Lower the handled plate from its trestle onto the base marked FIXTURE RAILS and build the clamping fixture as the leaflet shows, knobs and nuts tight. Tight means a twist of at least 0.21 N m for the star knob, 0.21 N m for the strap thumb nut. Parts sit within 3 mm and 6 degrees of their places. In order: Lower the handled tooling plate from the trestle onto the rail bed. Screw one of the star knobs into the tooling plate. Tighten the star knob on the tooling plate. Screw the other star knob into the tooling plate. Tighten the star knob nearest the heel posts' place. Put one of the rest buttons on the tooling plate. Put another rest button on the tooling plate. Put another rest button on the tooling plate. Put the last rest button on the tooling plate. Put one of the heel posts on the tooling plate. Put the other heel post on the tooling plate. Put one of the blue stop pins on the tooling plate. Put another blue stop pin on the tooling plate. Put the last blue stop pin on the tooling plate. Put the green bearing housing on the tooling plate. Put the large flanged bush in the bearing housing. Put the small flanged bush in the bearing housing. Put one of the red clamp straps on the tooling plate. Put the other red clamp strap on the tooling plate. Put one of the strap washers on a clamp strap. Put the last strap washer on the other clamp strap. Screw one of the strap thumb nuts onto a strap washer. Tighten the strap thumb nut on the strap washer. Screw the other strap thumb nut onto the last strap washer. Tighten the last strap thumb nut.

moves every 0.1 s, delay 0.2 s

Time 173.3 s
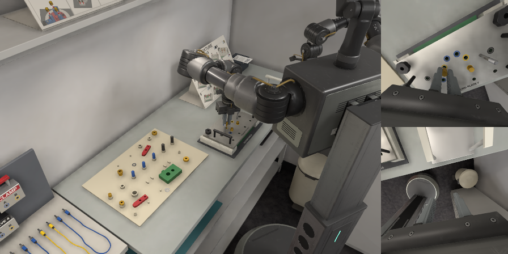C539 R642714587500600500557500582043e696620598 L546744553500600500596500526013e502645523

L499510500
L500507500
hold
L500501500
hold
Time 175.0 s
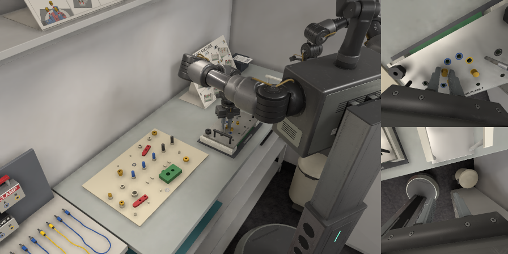C539 R642714587500600500557500582043e696620598 L546749553500600500596500526021e503649524

L499467499e495474498
L495463495500500500505e493469494
L487468490e487475487
L477478482e477483477
L466491472499499500497e471492469
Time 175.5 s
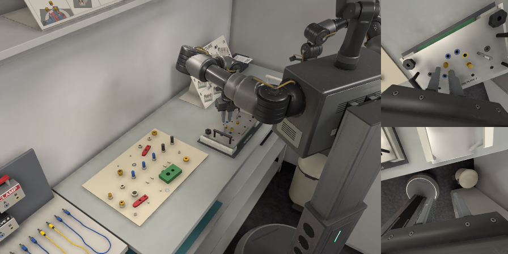C539 R642714587500600500557500582043e696620598 L544736552500600500596500526025e501641522

L457497466499498500500
L453502462
L452504461500498500500
L452503461500498500500
L453503462500498500500
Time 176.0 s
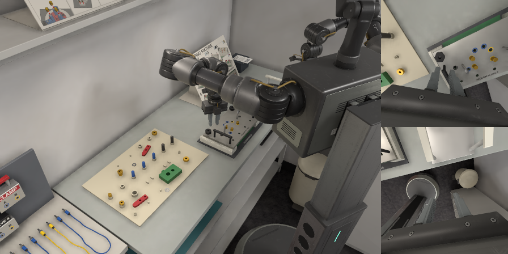C539 R642715587500600500557500582043e696620598 L526733537500600500596500528023e486636506

L452503462500498500500e476501441
L452504462500498500500e481500442
L452504461500498500500e485501441
L452504461500498500500e489502442
L453504461500498501500
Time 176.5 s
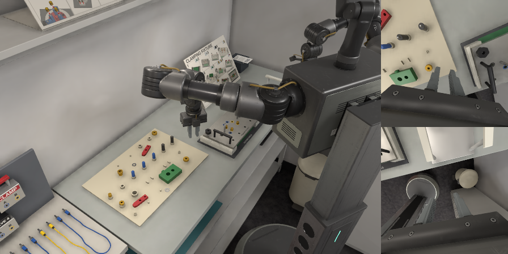C539 R642714587500600500557500582043e696620598 L502735518500600500595500532023e472637477

L452503462500498501500
L452504462499498501500
L452503462499498500500
L452503461500498500500
L452503461500498500500
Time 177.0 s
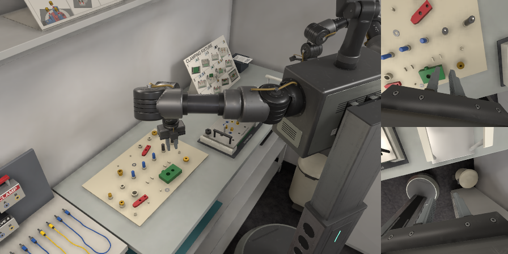C539 R642714587500600500557500582043e696620598 L478737499500600500594500535023e469639449

L452503462500498501500
L452504462500498501500
L452504462500498501500
L452503462500498500500
L452503462500498500500
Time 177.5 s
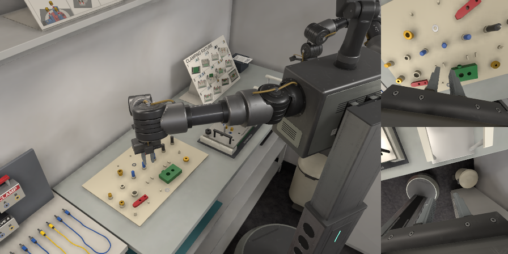C539 R642714587500600500557500582043e696620598 L454739480500600500593500538023e471642430

L452504462500498501500
L452504462499498501500
L454504463499498501500
L459505468
L467508475500499501500
